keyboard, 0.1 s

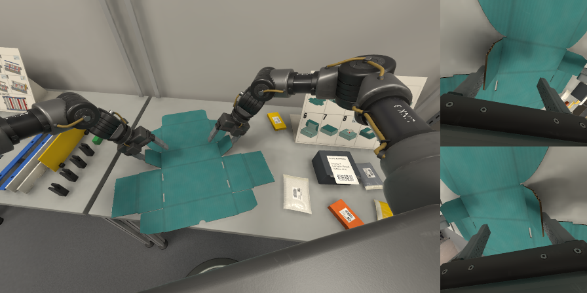R 4 575 476, -49 87 -11, 84 50 20, 90. L -248 574 416, 49 86 11, 84 -50 20, 90. Head -14 52. Camera 650, 0 79 61, 100 0 0

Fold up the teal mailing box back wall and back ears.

R> a7 r2 s2 x5 L> d7 r3 w2 x5
